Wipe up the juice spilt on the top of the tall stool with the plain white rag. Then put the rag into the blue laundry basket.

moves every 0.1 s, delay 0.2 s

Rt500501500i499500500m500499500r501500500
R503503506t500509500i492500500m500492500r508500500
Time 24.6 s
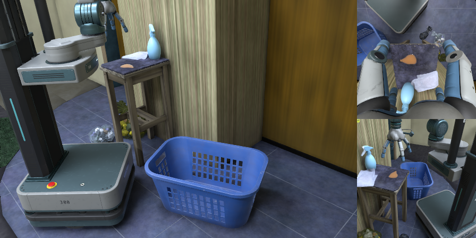C527 R401581699500600500505500600161t500407658i593500658m500593658r407500658e399482635

R507507516t500506502i490500503m500490503r510500503
R511512528t500504500i496500500m500496500r504500500
R514516537t500510499i491500499m500491499r509500499
R516518541t500509498
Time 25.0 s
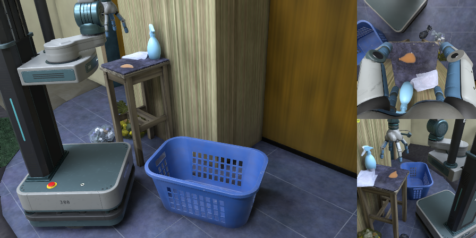C527 R404583706500600500505500600153t500413659i585500659m500585659r415500659e400484642

R517520542t500510499i491500499m500491499r509500499
R518521541t500511500i490500499m500490499r510500499
R519522539t500513501i489500500m500489500r511500500
R520523538t500512500i489500500m500489500r511500500
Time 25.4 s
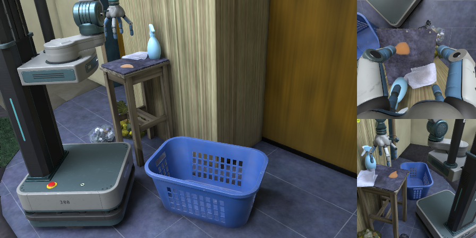C527 R411592723500600499505501600129t500427657i575500658m500575658r425500658e403492661

R521524537t500511500i488500500m500488500r512500500
R522525535t500511500i488500500m500489500r511500500
R524527532t500505500i488500500m500488500r512500500
R522525526t500505500i495500500m500495500r505500500
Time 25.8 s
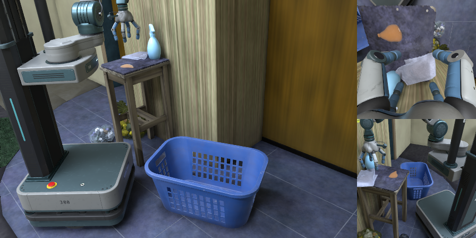C527 R420602738499600499505501600100t500442658i561500658m500561658r439500658e407505675

R517521519t500504500i495500500m500495500r505500500
R510513511t500503499i496500499m500496499r504500499
Rt500510498i484500497m500484497r516500497
Rt500505499i494500499m500494499r506500499
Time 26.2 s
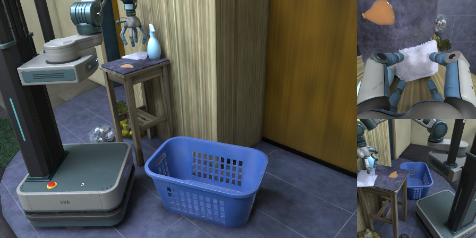C527 R427611746499600499505501600087t500448658i553500657m500554658r446500658e410516683

Rt500498501i502500501m500502501r498500501
R500500500t500495501
hold
R500510500
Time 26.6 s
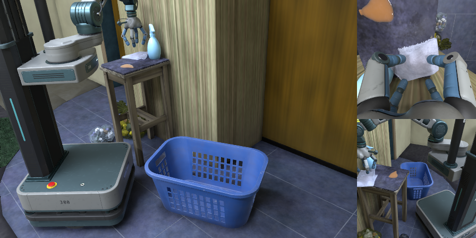C527 R428611747500600500505500600081t500450657i550500657m500550657r450500657e410516683

R500525500
R500533501
R499532501
R499525500
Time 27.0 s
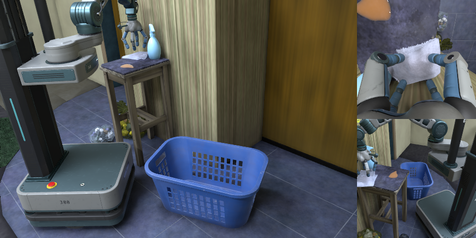C527 R428619747500600500505500600084t500449657i551500658m500552658r448500658e411520685

R500518500
R500511500
R500506500
R499503499
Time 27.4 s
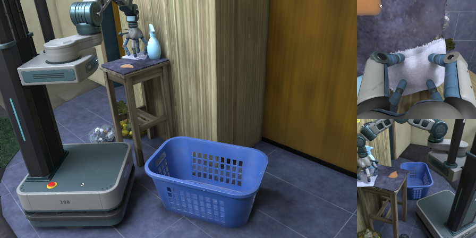C527 R428628747500600500505500600084t500449657i551500658m500552658r448500658e411525687

R500503499
hold
hold
Rt500505500i495500500m500495500r505500500
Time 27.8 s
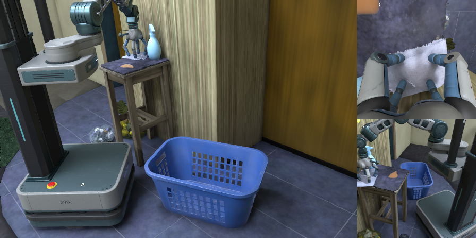C527 R428628747500600500505500600084t500449657i551500658m500552658r448500658e411525687

hold
R500502500499501500500t500505500i495500500m500495500r505500500
R500501499t500505500i495500500m500495500r505500500
Rt500505500i495500500m500495500r505500500
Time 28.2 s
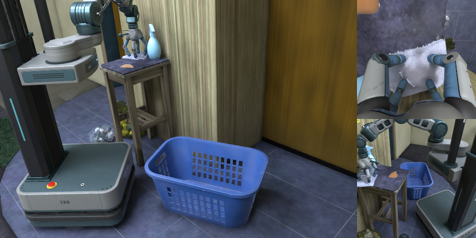C527 R428628747500600500506500600077t500453657i548500658m500549658r451500658e411525688

Rt500505500i494500500m500495500r506500500
Rt500505500i494500500m500494500r506500500
Rt500505500i494500500m500494500r506500500
Rt500505500i494500500m500494500r506500500
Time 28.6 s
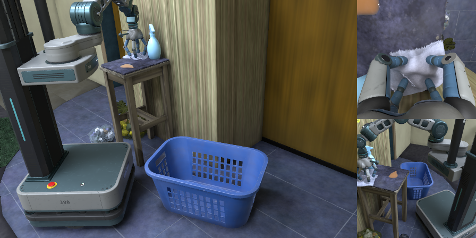C527 R428628747500600500506500600066t500460657i543500658m500544658r456500658e411525687

Rt500505500i494500500m500494500r506500500
Rt500505500i494500500m500494500r506500500
Rt500505500i494500500m500494500r506500500
R499501499t500505500i494500500m500494500r506500500
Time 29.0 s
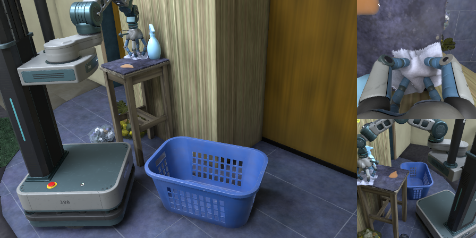C527 R428628747500600500506500600054t500466657i537500658m500538658r462500658e411525687

Rt500505500i494500500m500494500r506500500
Rt500505500i494500500m500494500r506500500
Rt500505500i494500500m500494500r506500500
Rt500505500i494500500m500494500r506500500
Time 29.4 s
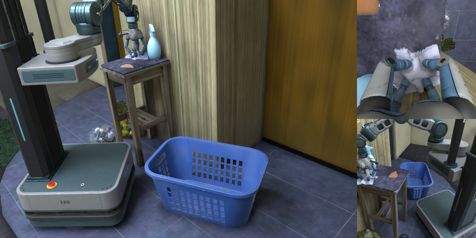C527 R427628747500600500506500600041t500472657i530500658m500532658r468500658e411525687

Rt500505500i494500500m500494500r507500500
Rt500505500i494500499m500494499r507500499
R499502498t500505500i493500499m500493499r507500499
R496502491t500506499i494500499m500493499r507500499
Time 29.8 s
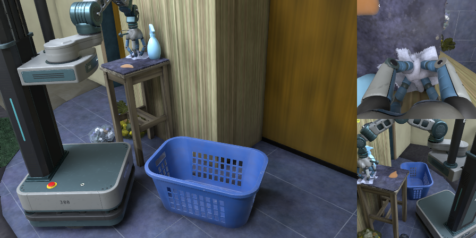C527 R427628747500600500506500600031t500478658i525500658m500527658r474500658e411525687

R492502482t500506500i494500500
R489503473t500506499i494500499m500494499r506500499
R487503469t500501499i498500499m500498499r506500499
R486503467r507500499
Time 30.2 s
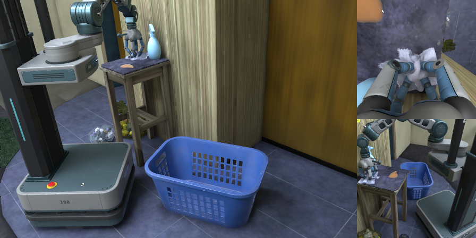C527 R425628741501600501506499600024t500481659i522500659m500524658r478500658e410520685

R485503466t500508497i490500496m500491496r508500496
R485503466t500516493i478500490m500478490r519500490
R486503466498499501500t500523488i468500482m500468483r528500482
R488502466t500523487i467500480m500469481r529500481
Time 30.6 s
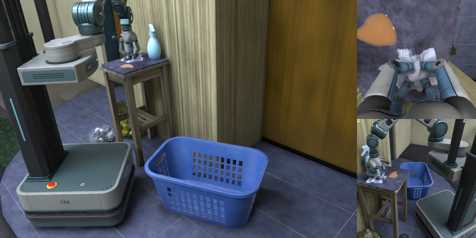C527 R419628728501600501506499600021t500483658i520500658m500522657r482500657e408511679

R490502466m500470482r527500482
R495502465i469500480
R500502465
R508502466
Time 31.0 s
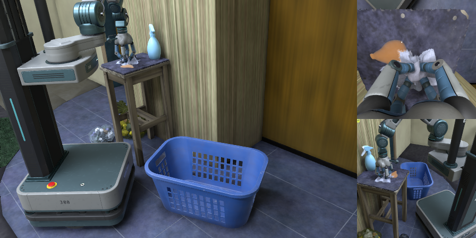C527 R415628715500600500505500600018t500484657i519500657m500520657r484500656e408505673

R514502468
R520503471
R524502473
R527502475
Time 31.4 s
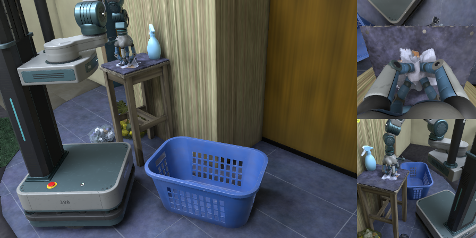C527 R419628703500600500505500600018t500484657i519500657m500520657r484500656e412501666

R526503475
R519502474
R509502473
R493503485
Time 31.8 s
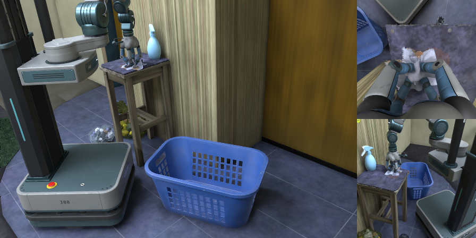C527 R429628693499600500505500600018t500484657i519500657m500520657r484500656e418500660

R479503500
R471503512
R470503519
R471503521
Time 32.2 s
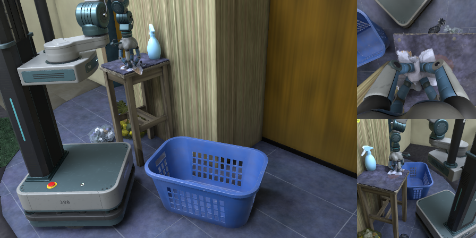C527 R423628691500600500506500600018t500484657i519500657m500520657r484500656e415498660

R472503522
R476503524
R483503524
R500503512
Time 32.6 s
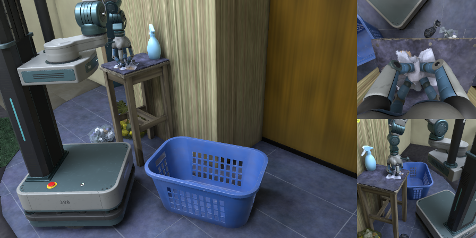C527 R413628700500600499505501600018t500484657i519500657m500520656r484500656e408500666

R516502497
R526502485
R528503478
R527502476
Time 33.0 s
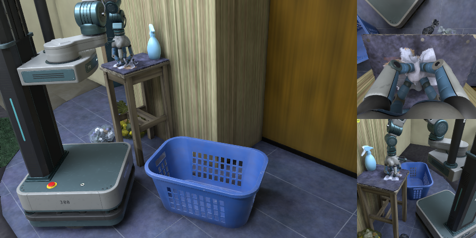C527 R416628701499600500505500600018t500484657i519500657m500520656r484500656e410500666

R526502476
R524503478
R520503481
R512502488
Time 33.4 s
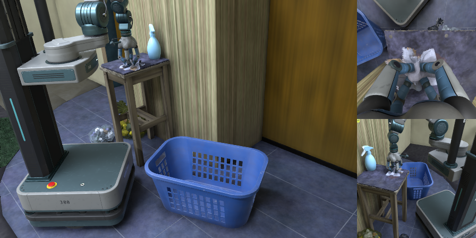C527 R426628692499600500505500600018t500484657i519500657m500520656r484500656e417499660

hold
R502503497
hold
hold
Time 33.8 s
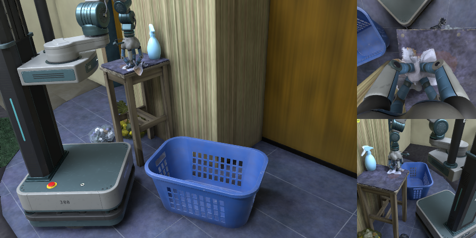C527 R429628690499600500505500600018t500484657i519500657m500520656r484500656e419499658

hold
hold
hold
R507490494499500499500
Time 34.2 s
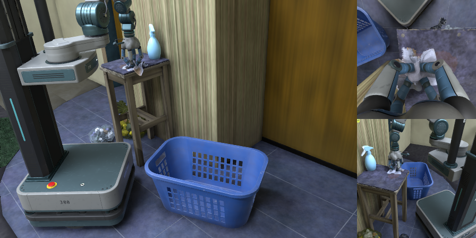C527 R429628690499600500505500600018t500484657i519500657m500520656r484500656e419499658

R514477490
R520465485500500499500
R525460480500501499500
R530462473500502498500
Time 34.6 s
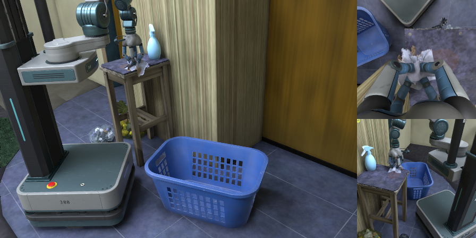C527 R434620686501600500505500600018t500484657i519500657m500520656r484500656e419494650

R534468469500503497500
R536478465499504497500
R538487463499504497500
R538498460500504497500
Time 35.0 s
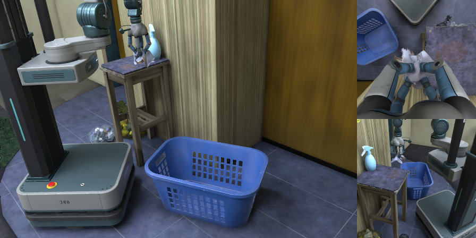C527 R448606673504600500509500600017t500484657i519500657m500520656r484500656e421487632

R537506459500504497500
R534516459500504496500
R531523460500505496500
R528529461500505496500
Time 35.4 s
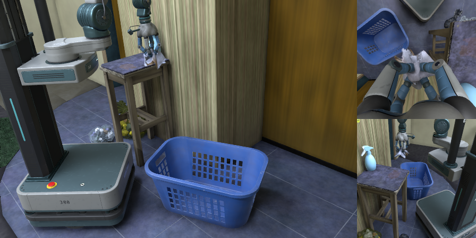C527 R463608656508600500515499599017t500484657i519500657m500520656r484500656e427487623

R527532463500504496500
R524536465501504496500
R522539466501504496500
R523541466501504497500
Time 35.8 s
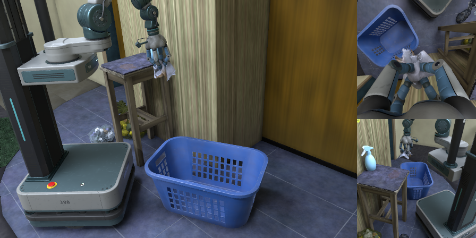C527 R474622640513599499521498598017t500484657i519500657m500520656r484500656e439493621

R524540467500503497500
R524540468500504496500
R523541469501504496500
R522540468501504496500
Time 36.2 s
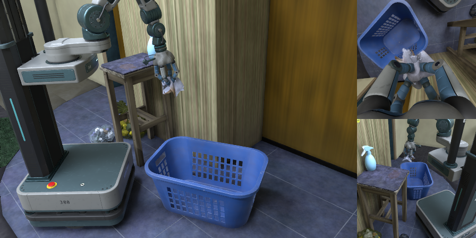C527 R484639626517599499526497597017t500484657i519500657m500520656r484500656e455506618

R522539467501503496500
R522539469501503496500
R522540469501504497500
R521542471501504497500
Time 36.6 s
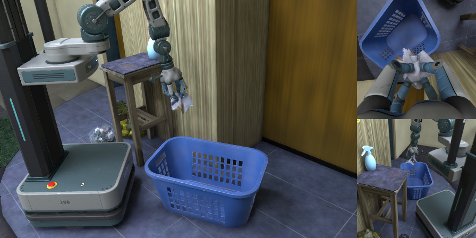C527 R493656612521598499530494595017t500484657i519500657m500520656r484500656e467522610

R519544474501504496500
R518545476501504496500
R518546478500503497500
R516548480500502498500
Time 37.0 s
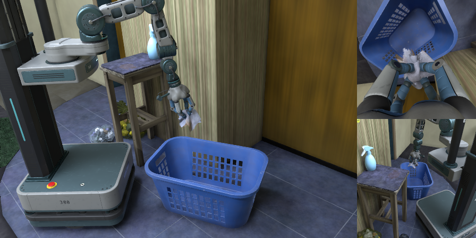C527 R502675600525597499535492593017t500484657i519500657m500520656r484500656e473541600

R514551482500502498500
R512553484
R512552488501501498500
R510542493
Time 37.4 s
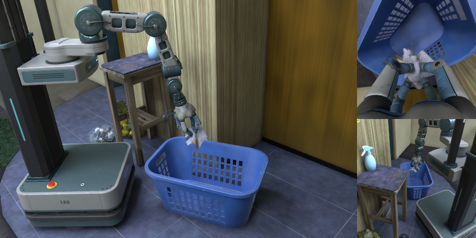C527 R508696592527596498537492593017t500484657i519500657m500520656r484500656e473564592

R507530496
R504515499
R501505500
hold
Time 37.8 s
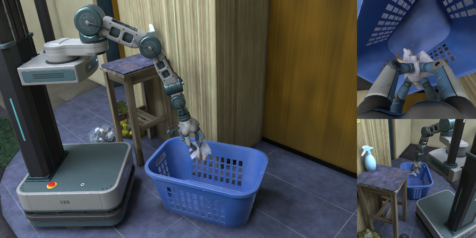C527 R510710589527596499537491592017t500484657i519500657m500520656r484500656e466580589

hold
hold
hold
R500503500
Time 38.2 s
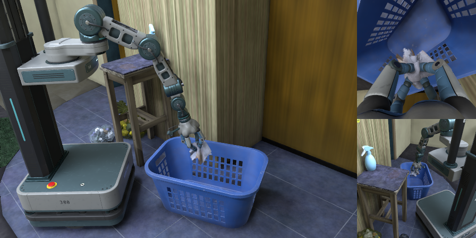C527 R511710589528596499537491592017t500484657i519500657m500520656r484500656e466580589

R500507500e500507501
R500512500e501511501
R500516500e501516500
R500520500e498521500
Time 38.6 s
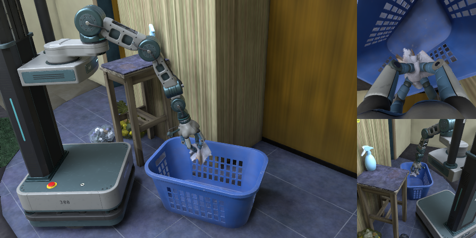C527 R511713589528596499537491593017t500484657i519500657m500520656r484500656e466583589

R500523500e496525500
R501522501e497523500
R500521500e499522500
R500519500500501499500e501519500
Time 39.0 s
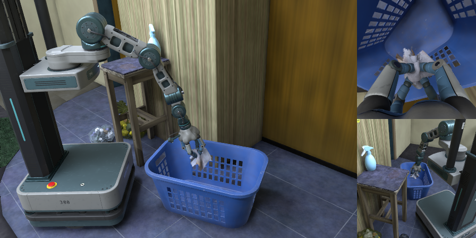C527 R511722590528596499537491592017t500484657i519500657m500520656r484500656e465593589

R500521500e500521500
R501522499e500522500
R500522500e500523500
R500520501e501520501
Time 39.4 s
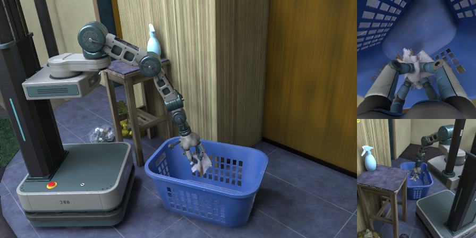C527 R511731589528596498537490592017t500484657i519500657m500520656r484500656e465602589

R500521500e501521500
R500522500e500522500
R500521500e501521500
R500521500e501521500
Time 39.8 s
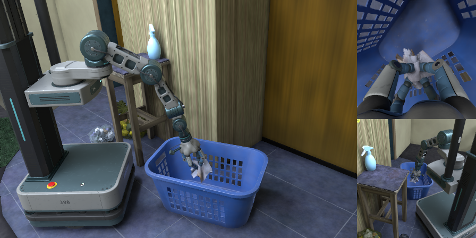C527 R511741589528596499537490592017t500484657i519500657m500520656r484500656e465611589

R500522500e501522500
R500524499e500524500
R500523500e500523500
R500523500e500523501
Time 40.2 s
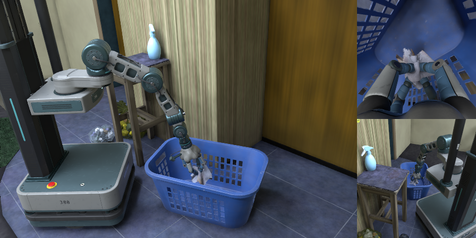C527 R511750589528596499537490592017t500484657i519500657m500520656r484500656e465621589

R500522500e500523501
R500520500e500520500
R500519500e501519500
R500521500e500521500
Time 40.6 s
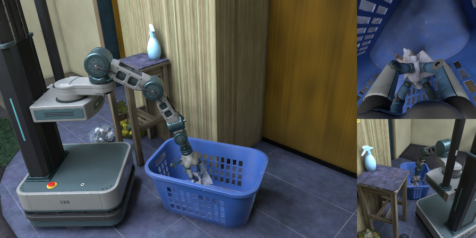C527 R511759589528596499537490592017t500484657i519500657m500520656r484500656e465630589

R500522500e500522500
R500519500e503518500
R500513500e505512500
R500508500e503507500
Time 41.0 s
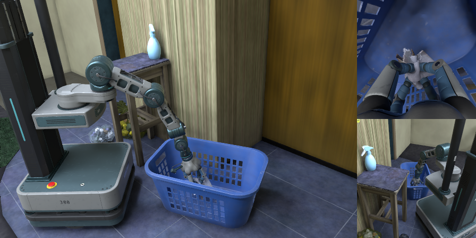C527 R511768589528596499537490592017t500484657i519500657m500520656r484500656e466638589

Re501504500
hold
hold
Rt500518489i472500483m500474485r523500485
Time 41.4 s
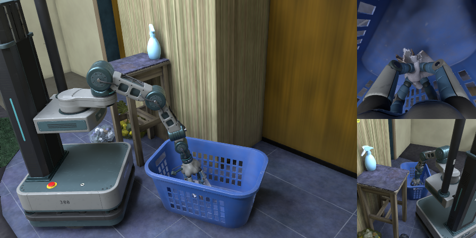C527 R511770589528596499537490592017t500484657i519500657m500520656r484500656e466640589

Rt500500496i492500493m500493494r504500495
Rt500478501i522500500m500522501r475500502
Rt500465501i531500501m500532501r461500502
Rt500466501i537500500m500536501r461500501
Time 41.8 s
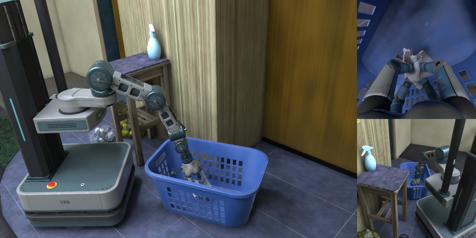C527 R511770589528596499537490592027t500478656i523500656m500524656r479500655e466640589

Rt500479499i523500500m500521500r478500500
Rt500492500i510500500m500509500r493500500
Rt500498500i501500500m500501500
Rr501500500
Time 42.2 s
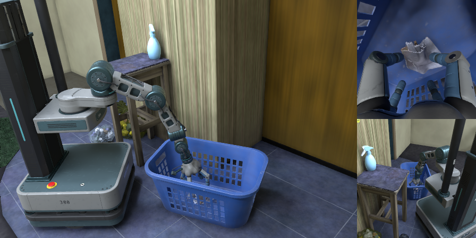C527 R511770589529596498538490592093t500444657i556500657m500556657r444500658e466640589

hold
R500496500
R499484501
R499471501
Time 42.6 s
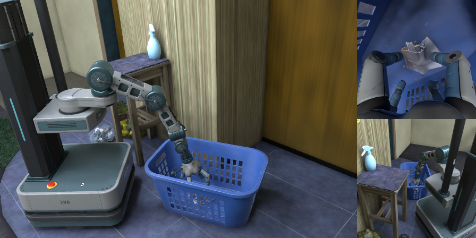C527 R511770589528596498538490592093t500444657i556500657m500556657r445500658e467639589

R497460500500500501500
R496454500
R496451500
R497451500t500497500i503500500m500503500r497500500
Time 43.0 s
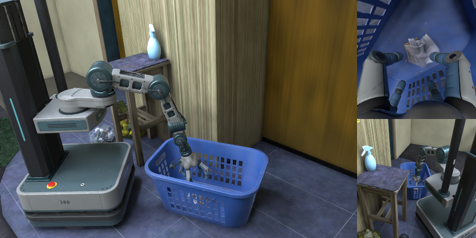C527 R509754590529596498538490592093t500444657i556500657m500556657r445500658e473622590

R496451500
R495451500t500491500i509500500m500509500r490500500
R494450501t500489500i511500500m500511500r488500500
R493450502t500493500i508500500m500508500r492500500
